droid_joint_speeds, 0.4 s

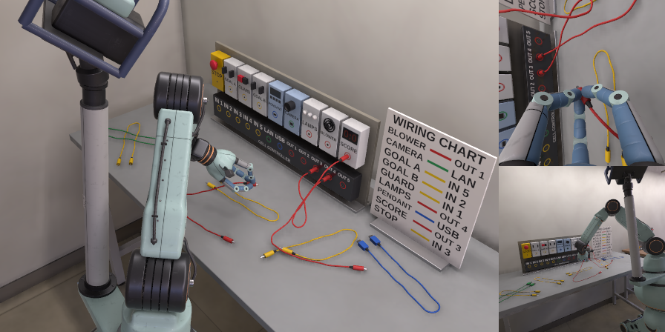R joints -57 33 106 108 -60 146, 402 327 99, 66 -34 -67, -51 45 -73, 5, tips 0 -9 143, 11 2 144, -11 2 144. Torso joints 230. Base. Camera -272 -687 1044, 45 67 -59, 83 -56 -1

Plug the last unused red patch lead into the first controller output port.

[0.15, -0.02, -0.05, -0.47, 0.37, -0.29, 1.00, 0.000, 0.000, 0.000, 0.001, 0.001, 0.003, 0.000, 0.000, 0.000, 0.000, 0.000, 0.000, 0.000]
